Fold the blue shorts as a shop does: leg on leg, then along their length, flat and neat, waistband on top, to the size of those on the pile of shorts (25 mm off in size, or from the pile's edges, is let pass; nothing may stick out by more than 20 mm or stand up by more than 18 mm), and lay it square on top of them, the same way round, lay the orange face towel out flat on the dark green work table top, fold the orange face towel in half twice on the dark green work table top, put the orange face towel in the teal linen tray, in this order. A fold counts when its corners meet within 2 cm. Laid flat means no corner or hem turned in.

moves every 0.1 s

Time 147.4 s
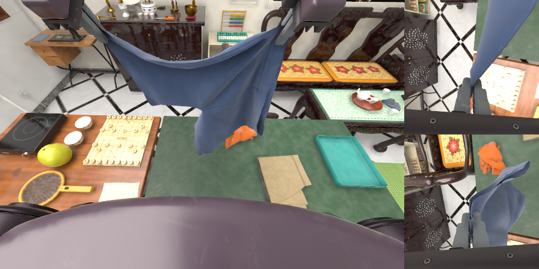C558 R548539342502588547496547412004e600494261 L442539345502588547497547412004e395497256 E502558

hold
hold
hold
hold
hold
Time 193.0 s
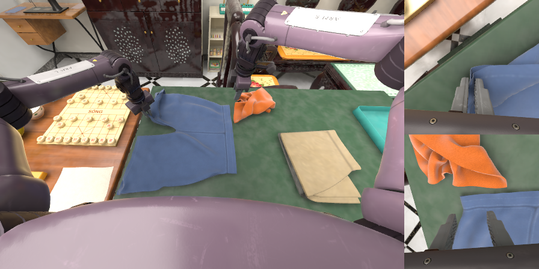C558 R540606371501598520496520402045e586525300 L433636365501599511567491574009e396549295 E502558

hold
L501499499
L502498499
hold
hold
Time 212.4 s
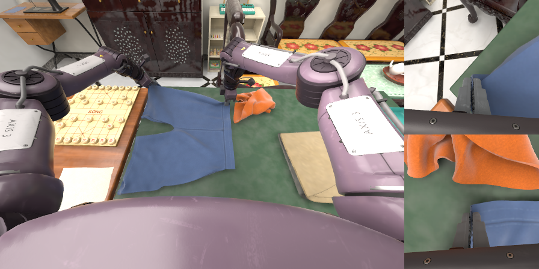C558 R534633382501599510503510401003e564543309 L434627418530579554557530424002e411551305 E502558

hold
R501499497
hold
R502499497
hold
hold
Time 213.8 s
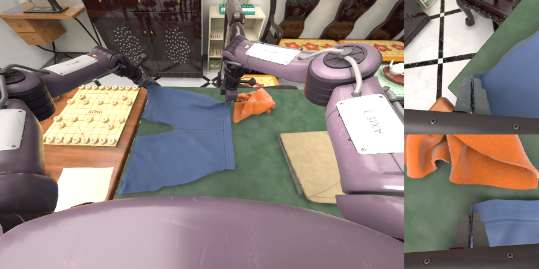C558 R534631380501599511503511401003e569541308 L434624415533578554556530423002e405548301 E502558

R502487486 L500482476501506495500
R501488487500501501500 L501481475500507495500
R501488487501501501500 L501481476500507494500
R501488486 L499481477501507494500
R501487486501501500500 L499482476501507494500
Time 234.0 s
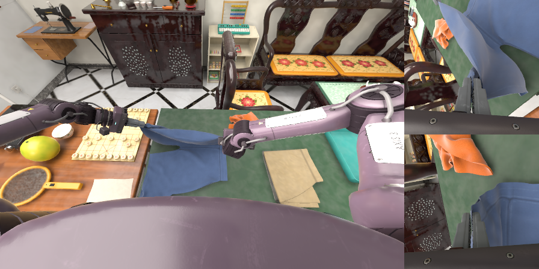C558 R532652342502574567497567426003e596556300 L432632346574563523445577468002e373551259 E502558

R502509484 L498516474503509503500
R502511484 L497518474503509504500
R501512484 L497520474503509504500
R501511484e494505503 L497520475503508504500
R501511483 L497519476504508504500
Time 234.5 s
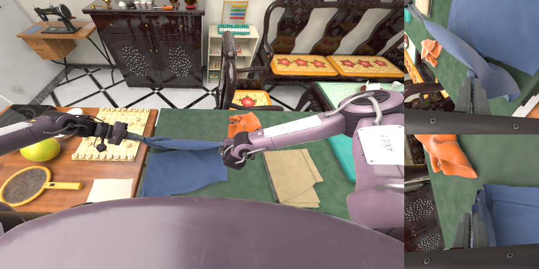C558 R532658333502574567496567426003e595559300 L430642332573567515436574482002e373552255 E502558

R501510483 L498517476503508503500
R501511483 L499517476502507502500
R501512484 L499518475502505502500
R500512484499500500500 L499519474502504502500
R500512484 L500520475501504502500
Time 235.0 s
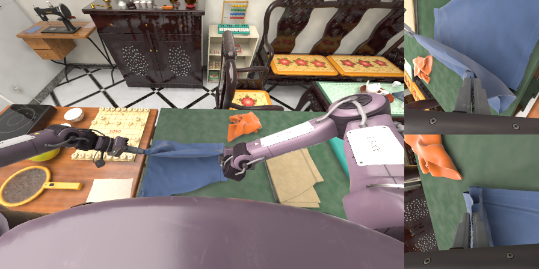C558 R532664325503575566497566425003e593563300 L429652319572569509431572493002e372553252 E502558

R501512485499500500500 L500520475501503502500
R501512485 L499520476501503502500
R501512484499500500500 L498520475501504502500
R501512483e490506503 L499519475502504502500
R501512483499500500500 L499519475501503502500e501504499
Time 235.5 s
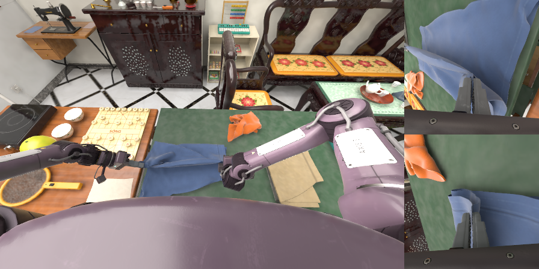C558 R532671316503576565497565424003e589567301 L428664306570571506429570500002e372554251 E502558

R500512484 L498519475501503502500
R500513483498500500500 L498519475501502502500
R500513482498500501500 L498517475
R501512481498500501500 L498516474500501502500
R500512481497500500500 L498516473
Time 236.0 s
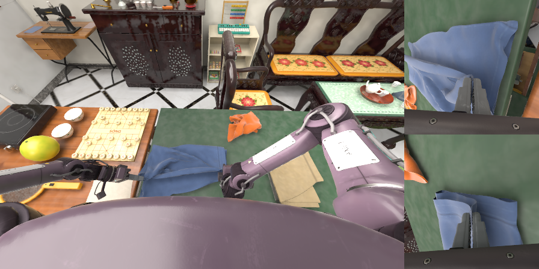C558 R532677308502578563496563422003e585572302 L427673294568573504427568503002e372556250 E502558

R500512481497500500500 L499516474501500501500
R500512483498500500500 L500516476501500502500
R500510486498500500500 L500513481
R501507489 L500509485e501505499
R501503494e495500501 L500505492
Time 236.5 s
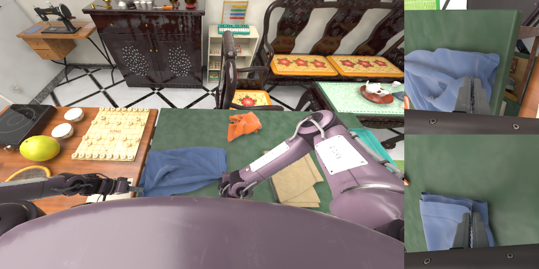C558 R531684300502581559496559420003e583577301 L427682282567574504426567504002e372558250 E502558

L500501497e501502500
hold
hold
hold
hold
hold
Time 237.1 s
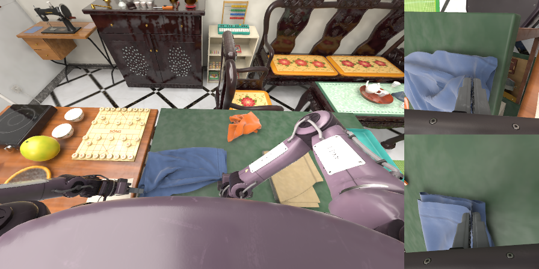C558 R531685299502581559496559419003e582577301 L426683281567574504425567503002e372559250 E502558

hold
L499503496
L497506494501501500514
L498504495500501500508
L499501497500500501500
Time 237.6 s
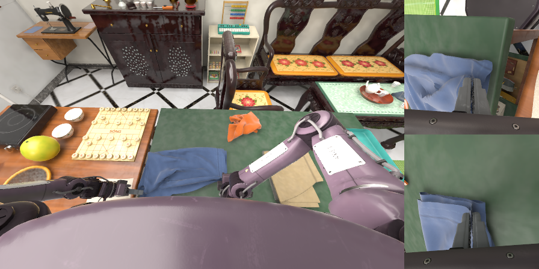C558 R531685299502581559496559419003e582577301 L426685280567574504426567504002e372559251 E502558

hold
hold
hold
L501499500
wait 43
L501499499500500500510
hold
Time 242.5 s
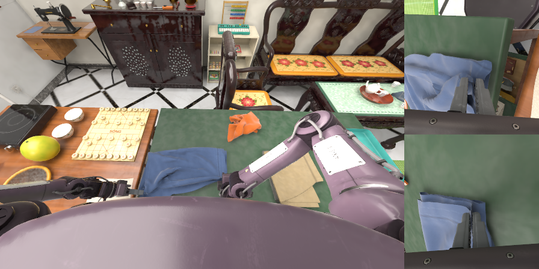C558 R531685299502581559496559419003e582577301 L426685280566575504425566504010e372559250 E502558

hold
hold
hold
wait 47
L500499499500500500505
L497497499
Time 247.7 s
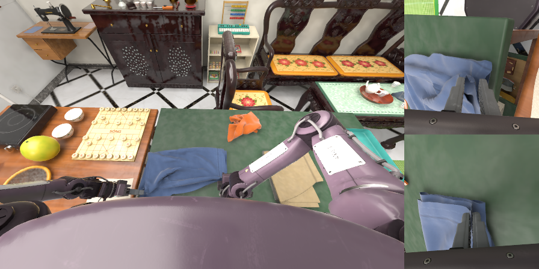C558 R531685299502581559496559419003e582577301 L425685280566575504425566504020e372559250 E502558

L492495500500500500507
L487492501
L484490502500500500510
L486487502499498501500
L491485502498495503504
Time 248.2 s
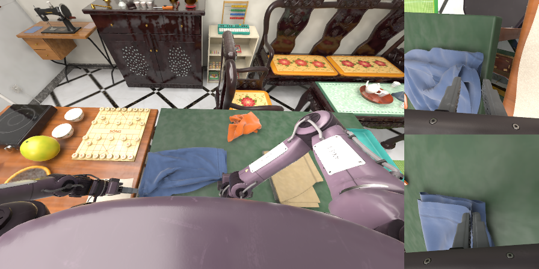C558 R531685299502581559496559419003e582577301 L418680281566575504425566503031e372556246 E502558

L496483502497491504500
L499482503495489505503
L501481502494488506500
L502480502494488506504
L502481502494488506500
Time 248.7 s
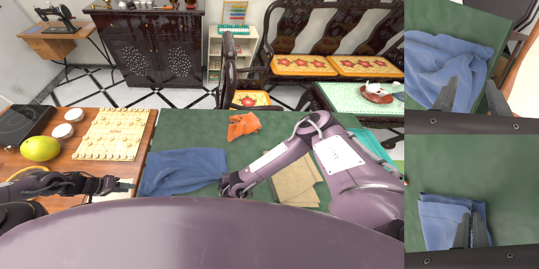C558 R531685299502581559496559420003e582577301 L417670283556583510420556479042e371548236 E502558

L503483503495488506500
L505486503495487505500
L507489502495487505503
L509492503495487504500
L511494503496486503500
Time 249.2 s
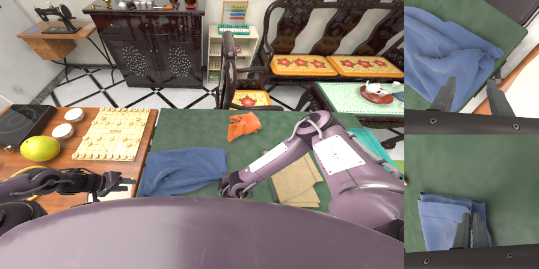C558 R531685299502581559496559420003e582577301 L420664285545588514424546454045e372544229 E502558

L512497503496486503500
L513499503496486503500
L514499503496486504500
L514499503496487504505
L513499503496487503500
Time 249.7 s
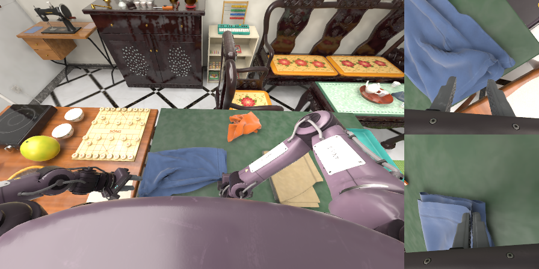C558 R531685299502581559496559419003e582577301 L426663287536592517435538434045e371545231 E502558

L513499502496486503500
L514499502496486503500
L514499503496486504500
L514498503496486504500
L513498503496486503500
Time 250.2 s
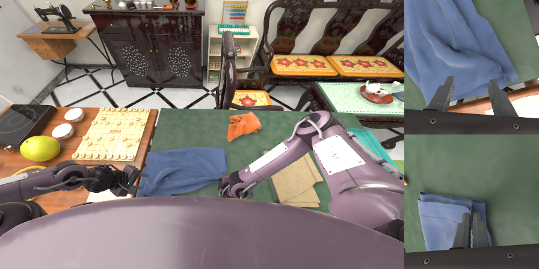C558 R531685299502581559496559419003e582577301 L434663289524595518455527415050e371549238 E502558

L513499502496487503500
L513499502496487504503
L514499502496486504500
L514499502496486503500
L514499502495486503500
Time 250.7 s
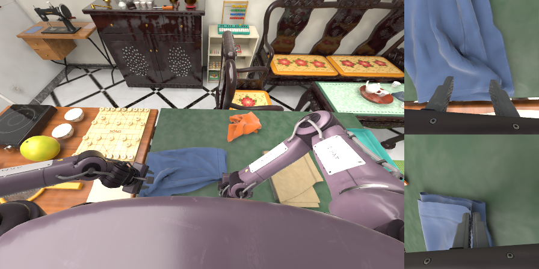C558 R531685299502581559496559419003e582577301 L441663290514598515478518404053e372556250 E502558

L514498502495487503497e508511535
L511498502497489503500
L507499502498492503500
L504500499499496501500
hold
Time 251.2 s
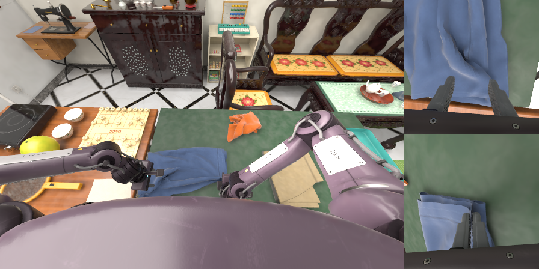C558 R531684299502581559496559419003e582577301 L445662291508599512492513401050e375560262 E502558

hold
hold
hold
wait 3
L501500498
hold
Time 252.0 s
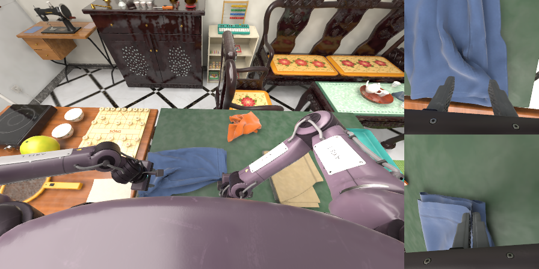C558 R531684299502581559496559419003e582577301 L445662291508599512492513401050e375560262 E502558

hold
hold
L505505501498499501497
L509511502497498502492
L514516504497498502500
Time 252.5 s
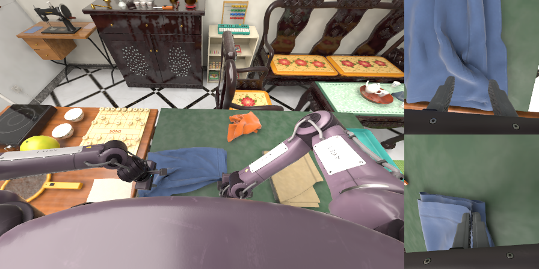C558 R531684299502581559496559420003e582577301 L448666292506599509494510401050e377562267 E502558

L517520505496497503486
L519523505495497503500
L518523505495497503495
L516521504496497503500
L513519503496497503500
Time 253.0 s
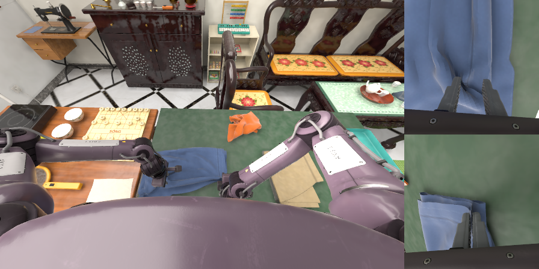C558 R531684299502581559496559419003e582577301 L456678295501600501499501400032e389572284 E502558

L509517502
L505515500
L501513499
L500511499
L500509500
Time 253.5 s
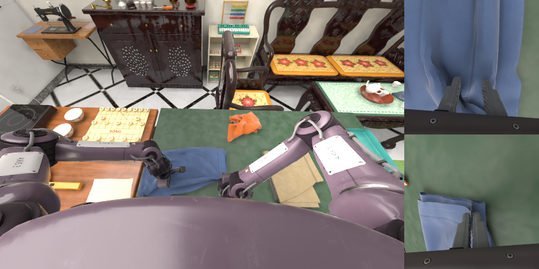C558 R531684299502581559496559420003e582577301 L458686295500600499500499400032e394578287 E502558

L500507500
hold
hold
hold
L500499499500500500494
hold
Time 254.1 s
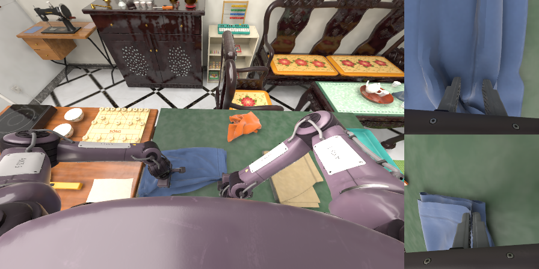C558 R531684299502581559496559420003e582577301 L458688295500600500500500400032e395578287 E502558

hold
hold
hold
hold
L501500499500500500495
hold
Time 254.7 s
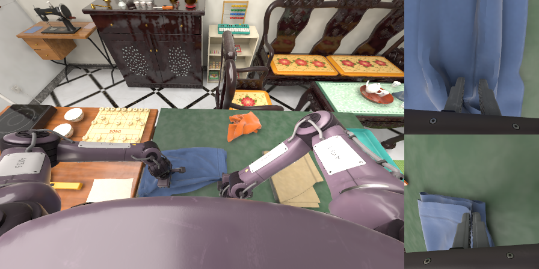C558 R531684299502581559496559420003e582577301 L458688295500600499500499400021e395578287 E502558

hold
hold
L500499499500500500494
hold
hold
hold
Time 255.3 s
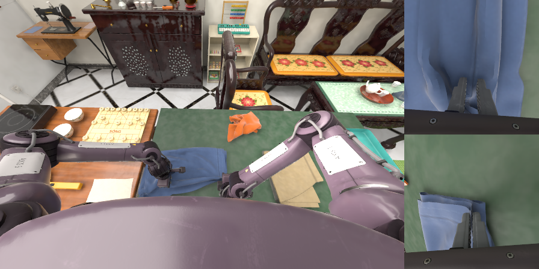C558 R531684299502581559496559419003e582577301 L458688295500600499500499400015e395578286 E502558

L501500500500500500495
hold
L500499499
hold
L500499499501500500497
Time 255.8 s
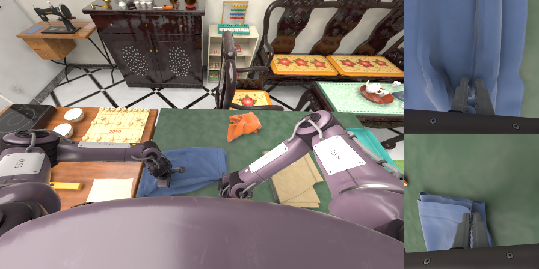C558 R531684299502581559496559419003e582577301 L458688295500600499500499400004e395578286 E502558

hold
L501500499500500500505
hold
L501499499500500500495
hold
hold
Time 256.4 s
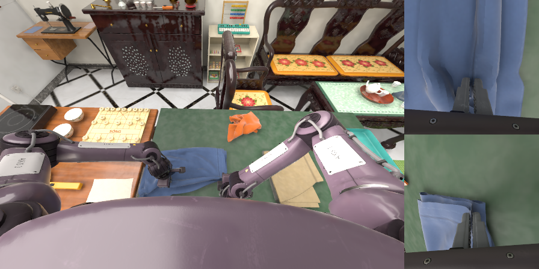C558 R531684299502581559496559419003e582577301 L458688295500600500500500400006e395578286 E502558

hold
hold
hold
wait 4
L500496497
L500492495
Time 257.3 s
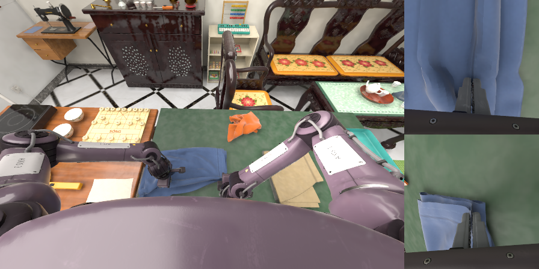C558 R531684299502581559496559419003e582577301 L458687295500600500500500400002e394578286 E502558

L501489494
L501489495500501501500e500494503
L500490495
L500491495
L500494496
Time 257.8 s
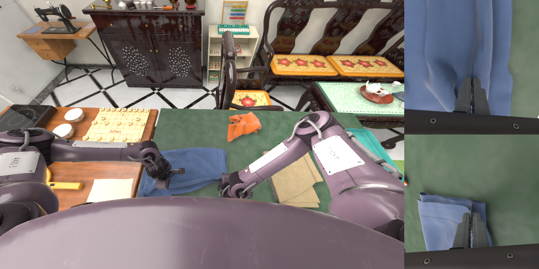C558 R531685299502581559496559419003e582578301 L458682293500600500499500400002e393576286 E502558

hold
hold
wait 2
L500499497503500500500
L500499494505500499500
L500498489508500499500
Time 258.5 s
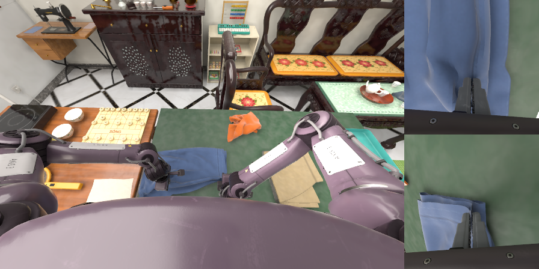C558 R531685299502581559496559419003e582578301 L458682291500600503499503400002e392576284 E502558

L499497486510500499500
L499497486511500498500
L499498486511500498500
L499500487511500498500
L499502487510500499500
